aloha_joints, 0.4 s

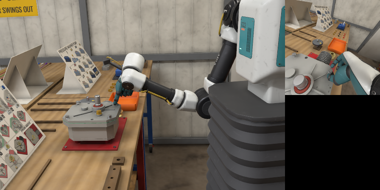R joints 13 5 105 -37 -100 94, 449 -371 1019, 39 -7 -92, -16 -99 0, 11, tips 15 28 125, 15 65 125, 6 44 74, -10 40 66, -22 39 60. Torso joints 462. Base. Camera 446 815 1442, -9 -94 -32, -99 11 -4
[0.228, 0.079, 1.841, -0.637, -1.742, 1.644, 0.12, 0.015, 0.028, 0.125, 0.015, 0.065, 0.125, 0.006, 0.044, 0.074, -0.010, 0.040, 0.066, -0.022, 0.039, 0.060, 0.462, 0.000, 0.000, 0.000]

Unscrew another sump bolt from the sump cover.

[0.229, 0.082, 1.844, -0.628, -1.747, 1.628, 0.04, 0.015, 0.034, 0.125, 0.015, 0.061, 0.125, 0.006, 0.044, 0.074, -0.010, 0.040, 0.066, -0.021, 0.039, 0.059, 0.462, 0.000, 0.000, 0.000]
